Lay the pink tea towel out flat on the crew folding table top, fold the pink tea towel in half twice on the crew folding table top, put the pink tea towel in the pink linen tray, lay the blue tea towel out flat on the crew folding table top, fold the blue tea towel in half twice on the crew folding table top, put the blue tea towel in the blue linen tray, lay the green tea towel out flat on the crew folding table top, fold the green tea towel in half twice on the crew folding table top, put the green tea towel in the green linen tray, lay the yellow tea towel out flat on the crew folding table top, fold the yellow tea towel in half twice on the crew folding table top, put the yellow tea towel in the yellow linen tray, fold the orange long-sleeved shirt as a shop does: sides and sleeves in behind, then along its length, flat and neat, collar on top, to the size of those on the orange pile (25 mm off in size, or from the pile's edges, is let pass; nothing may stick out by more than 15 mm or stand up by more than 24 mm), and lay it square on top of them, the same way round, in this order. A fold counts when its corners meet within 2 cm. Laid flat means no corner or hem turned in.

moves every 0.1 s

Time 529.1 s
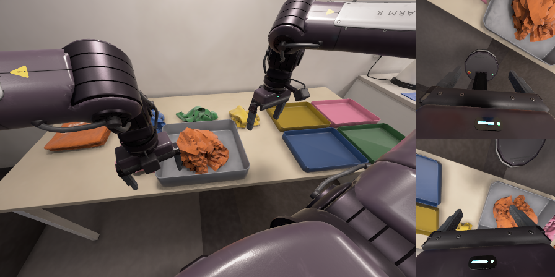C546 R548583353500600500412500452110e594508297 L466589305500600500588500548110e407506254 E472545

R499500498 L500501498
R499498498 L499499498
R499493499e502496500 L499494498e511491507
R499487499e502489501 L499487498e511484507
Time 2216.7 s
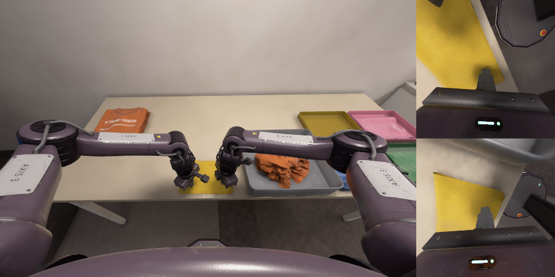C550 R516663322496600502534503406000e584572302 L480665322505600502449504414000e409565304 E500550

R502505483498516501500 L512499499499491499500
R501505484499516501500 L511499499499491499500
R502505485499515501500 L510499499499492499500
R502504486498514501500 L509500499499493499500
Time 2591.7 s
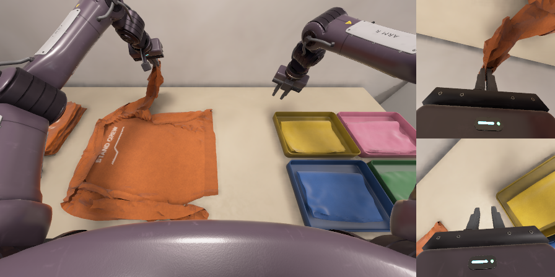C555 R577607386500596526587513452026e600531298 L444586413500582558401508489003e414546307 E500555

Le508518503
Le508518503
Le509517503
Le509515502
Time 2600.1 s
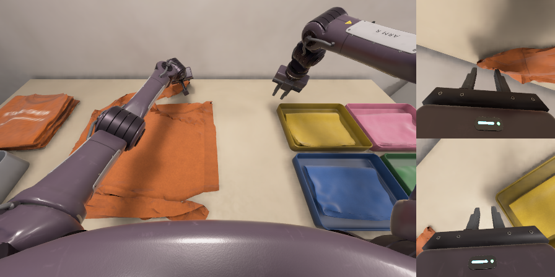C555 R577607387500596526587513452026e600530298 L467621436500571571403519482040e446570310 E500555

Le505483505
Le507484504
Le510483503
Le514484502
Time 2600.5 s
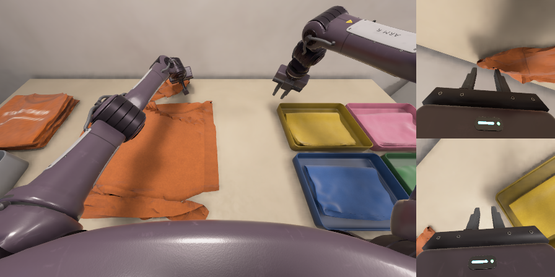C555 R577607386500596526587513452026e600530298 L467621436500570571403519482040e448564312 E500555

L499493497501500500500e502490502
L499491492e481500501
L498490484499500500500e462504500
L497487477e457504497
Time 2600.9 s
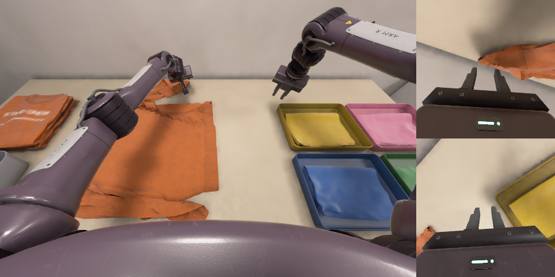C555 R577607387500596526587513452026e599531298 L467618435500570571403518482040e440563312 E500555

L496481474499500500500
L493476473498500500500
L488478474496500500500
L482479475495500499500
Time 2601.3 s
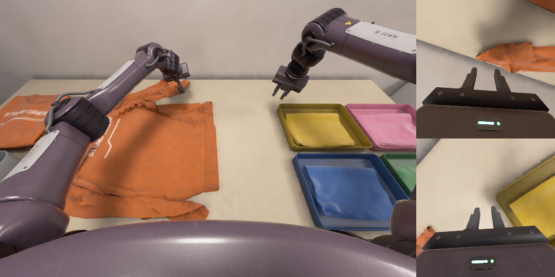C555 R577607387500596526587513452026e600531298 L464609423500572569403517481040e424564309 E500555

L479480474495500499500
L477479472494500500500
L477479473494500500500e482488495
L476479475494500500500e485486496
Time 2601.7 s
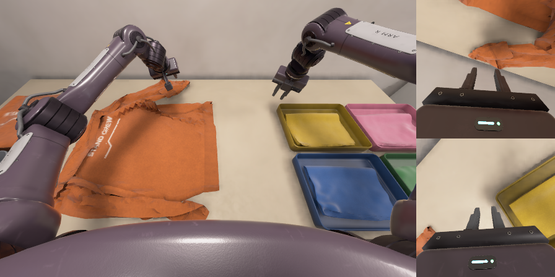C555 R577607387500596526587513452026e600531298 L455600411500578563403516480040e413561306 E500555

L476479475493500500500e485487495
L476479474493500499500e487487495
L477479473494500499500e484482493
L477481474494500500500e483477492
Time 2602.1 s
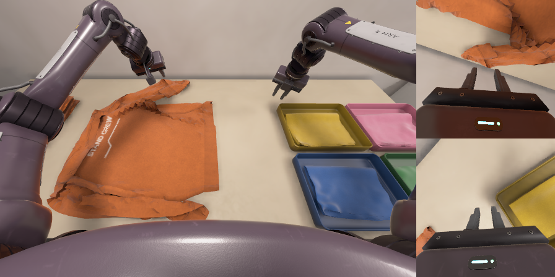C555 R577607387500596526587513452026e600531298 L444592400500583555403515478040e406555303 E500555

L476481474494500500500e481469490
L475485472493500500500e480465485
L474490471493500500500e480466482
L474494470493500500500e481472481
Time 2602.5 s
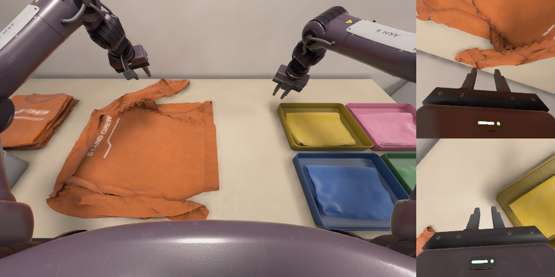C555 R577607387500596526587513452026e600530298 L434585388500588547403512477040e396541296 E500555

L474496470492500499500e483475480
L474497469492500499500e485477479
L474496468493500500500e487478478
L475495468493500500500e489478479
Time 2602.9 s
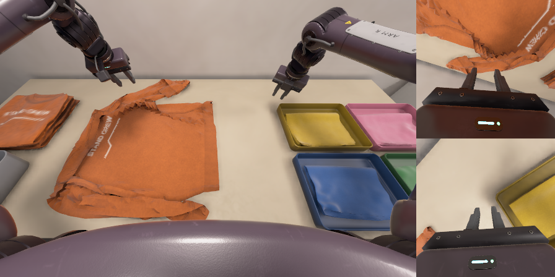C555 R577607387500596526587513452026e600530298 L422583375500593537404510476040e388531286 E500555

L475495469493500500500e491480480
L476496471493500500500e493481481
L481498476494500500500e495485485
L488498484496500500500e498489491
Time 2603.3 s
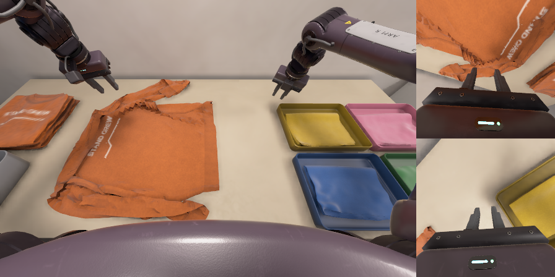C555 R577607387500596526587513452026e600531298 L412582363501596528404508474040e384524277 E500555

L494500491e501494496
hold
R500500499
hold
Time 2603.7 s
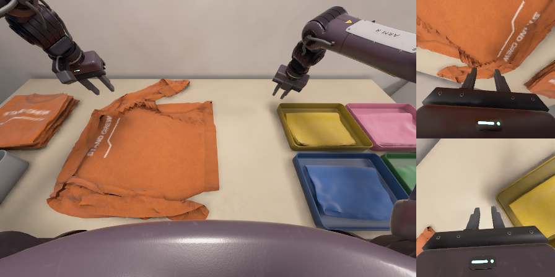C555 R577607387500596526587513452026e600530298 L411581361501596526404508474040e384522275 E500555

hold
hold
hold
L501500500
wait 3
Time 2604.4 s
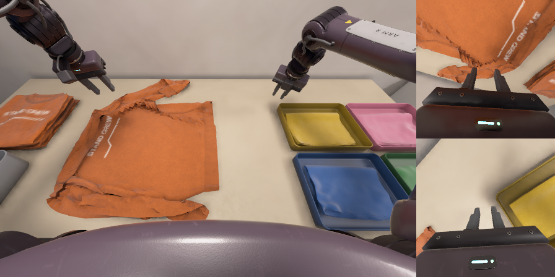C555 R577607387500596526587513452026e600530298 L411581361501596527404508474040e384522275 E500555

B499503500
B497511500
B494523499
L497501498500500500500 B491535499
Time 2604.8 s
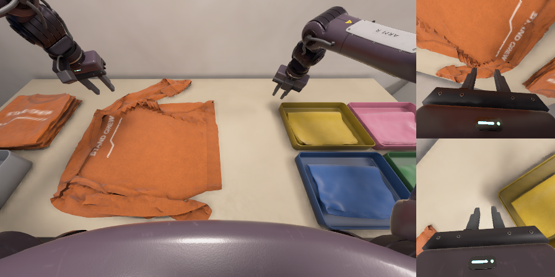C555 R577607387500596526587513452026e598530298 L410581361500596526404507474040e383522275 E500555

B488545500
B486554500
B486559499
B485560500
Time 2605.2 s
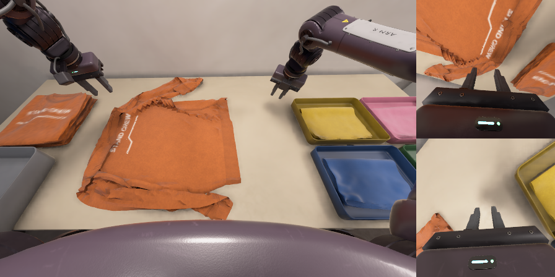C555 R574607387500596526587513452026e594530299 L407581361500596526404507474040e379523274 E500555

B485558499
B486554498
B487548498
B489540499
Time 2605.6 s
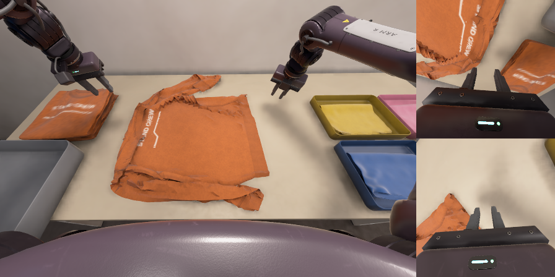C555 R575607387500596526587513452026e596530299 L408581361500596526404507475040e380523274 E500555

B492531500
B495520500
hold
hold
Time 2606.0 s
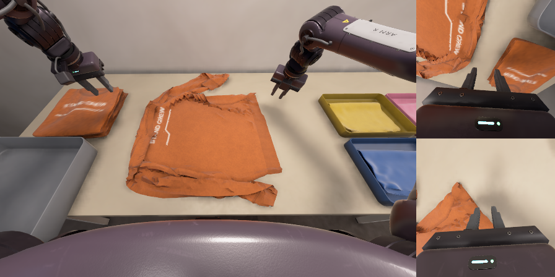C555 R575607387500596526587513452026e597530299 L409581361501596526404508474040e381523275 E500555

hold
hold
hold
hold
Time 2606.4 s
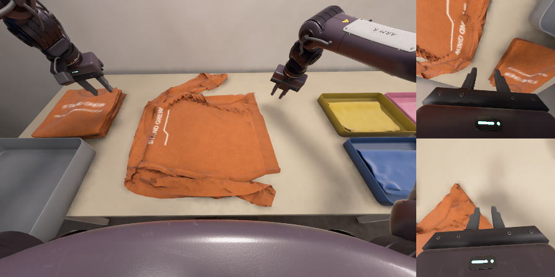C555 R574607387500596526587513452026e596530298 L408581361500596526404507474040e380523274 E500555

hold
hold
hold
R499495498e501497499 L498496498e505491505
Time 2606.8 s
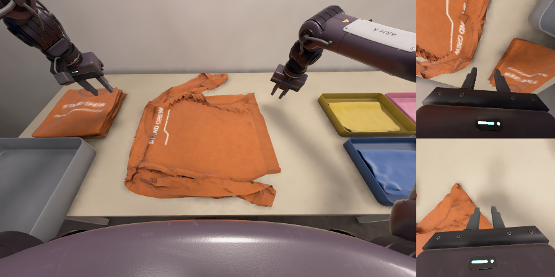C555 R574607386500596526587513452026e596530298 L408581361500596526404507474040e380523274 E500555

R498487499e501489499 L498488499e505483505
R498479499e501482500 L498480499e505477506
R499475498e501479500 L499476499e506473506
R499476498e501479499 L499477499e506473505
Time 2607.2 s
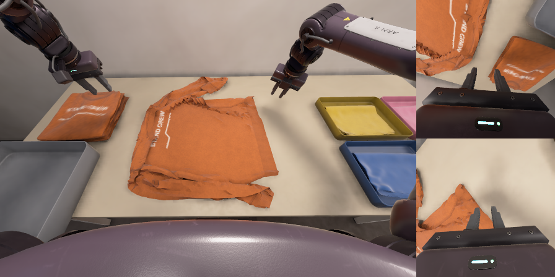C555 R574606386500596526587513452026e596530298 L408580361500596526404507474040e380523274 E500555

R499479499e501481500 L499479499e506475506
R499481499e501482500 L498481499e505476506
R499485499e502483500 L498486499e504477505
R498492499e502490500 L499493499e504483505
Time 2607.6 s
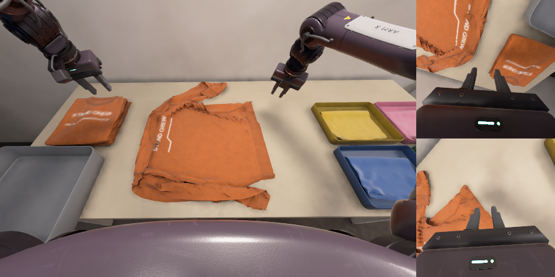C555 R574605387500596527587513452026e595529298 L408580361500596526404507474040e380522274 E500555

hold
hold
hold
hold
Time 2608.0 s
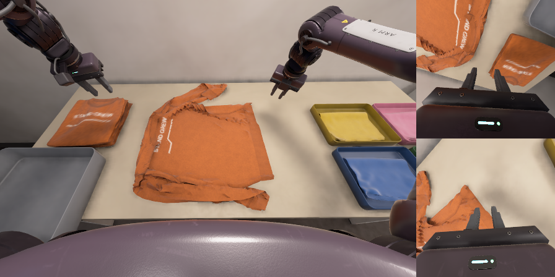C555 R574607387500596526587513452026e595530298 L408581361500596526404507474040e380523274 E500555

R499499498
B500499506
B501497517
B501495531
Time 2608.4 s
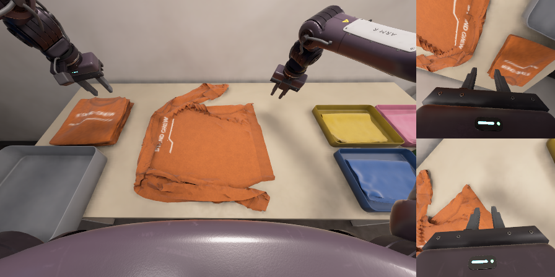C555 R574607386500596527587513452026e595530298 L408581361500596526404507474040e379523274 E500555

B502493543
B502491554
B502489563
B503488569
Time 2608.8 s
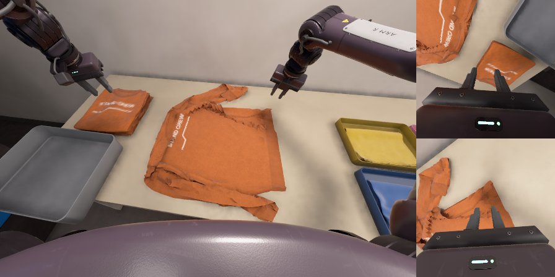C555 R574607386500596526587513452026e596530298 L408581361500596526404507474040e380523274 E500555

B503488573
B503488573
B503488570
B503489565
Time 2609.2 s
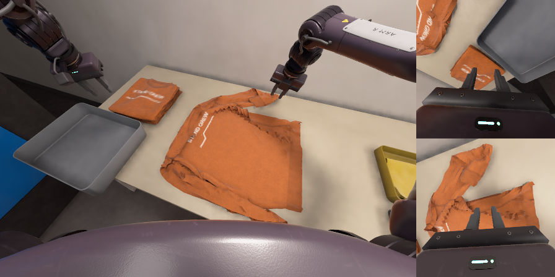C555 R574607386500596526587513452026e596530298 L408581361500596526404507474040e380523274 E500555

B503491558
B502492548
B501494537
B501496523
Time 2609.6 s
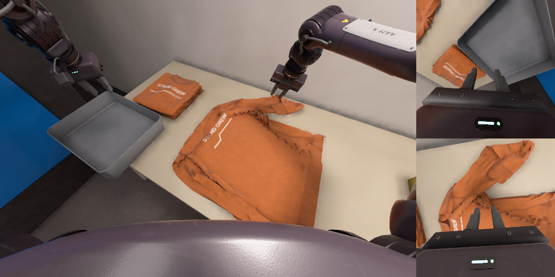C555 R574607386500596526587513452026e596530298 L408581361500596526404507474040e380523274 E500555

B500499509
hold
hold
hold
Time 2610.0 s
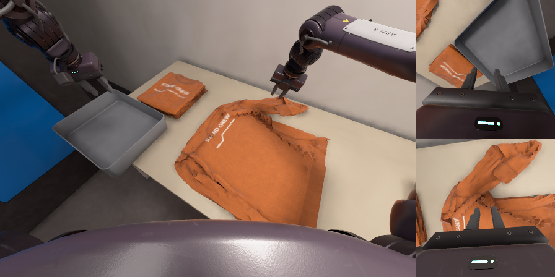C555 R574607386500596526587513452026e595530298 L408581361500596526404507474040e380523274 E500555

hold
B501501500
B505508497
B513520493
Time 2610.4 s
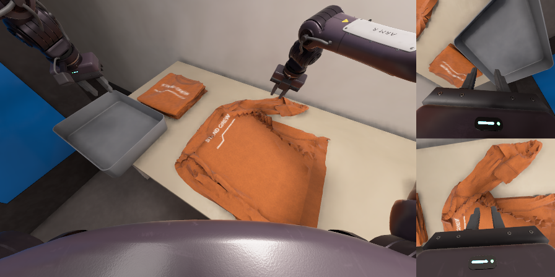C555 R574607387500596527587514452026e595530299 L407581361500596527404507474040e379523274 E500555

B520531490
B522534490
B518530495
B510516497
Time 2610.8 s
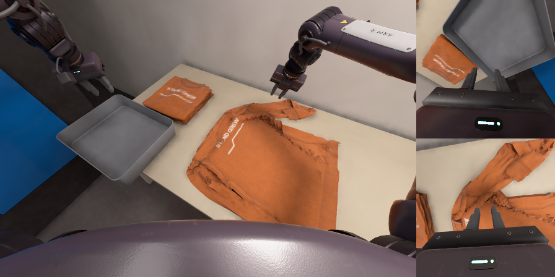C555 R576607388501596526587512452026e600531299 L410583362501597526404508474040e386523275 E500555

hold
hold
R504498494
hold
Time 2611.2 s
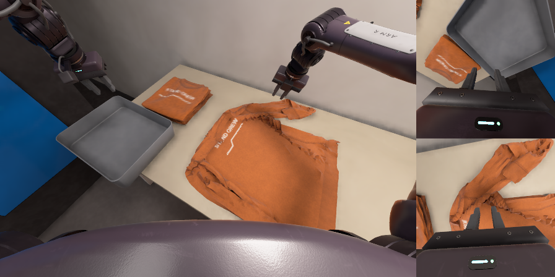C554 R576607388499596527587514452026e596531301 L410580362500596527404507475040e381523278 E500555

hold
hold
hold
hold
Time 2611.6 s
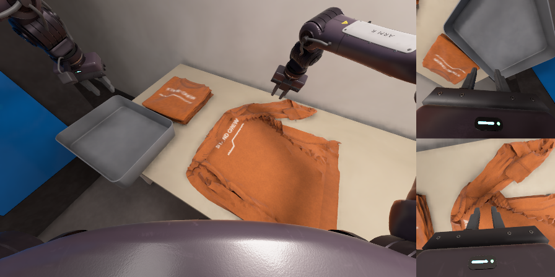C555 R576607387500596526587513452026e598531300 L409582362500597526404507474040e383523276 E500555

hold
R498502501 L502503500500498499500
R495503504500500499505 L505506500499495499500e504494502
R492504505 L511508499498491498500e508489504
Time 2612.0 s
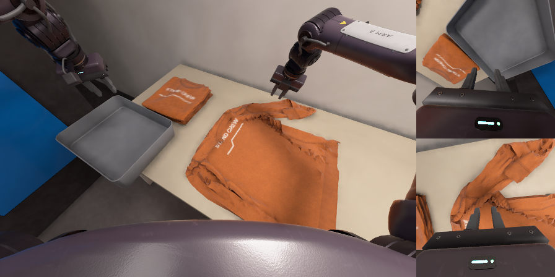C555 R575607388500596527587513452026e596531301 L411582362500597526405508471040e383522277 E500555

R491505505499501498503 L518509497497487497500e510487506
R491505505499501498500 L522509495497484497500e511487507
R489505506500500498504 L524509495497483497500e512487508
R489505506500500497500 L523509494497483496500e513487508
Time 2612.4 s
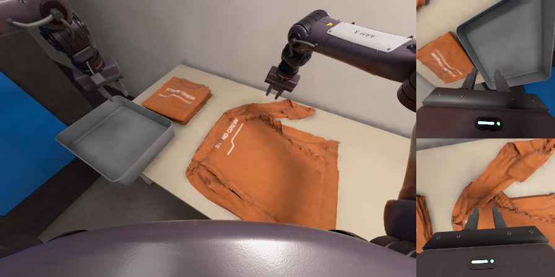C555 R572609390503596526587510452031e592532304 L420585360499598522414510450040e387518280 E500555

R488505506 L523509494497483496500e513488507
R488505505499501498500 L522510494497483496500e512492509
R489505505499501498504 L523510494496483496500e511496510
R489505506500501498500 L523509494497483496500e512494510
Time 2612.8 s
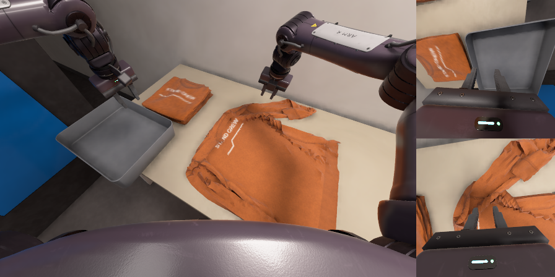C555 R567610392507597525587507451033e586532307 L431588356499599517431512429040e391515283 E500555

R489506506500500497500 L523509494497483496500e513492508
R489505506500500497500 L523509494497483496500e513494509
R489505506499501498500 L523510495497483496500e513498511
R489505506499501498500 L524510496497483496500
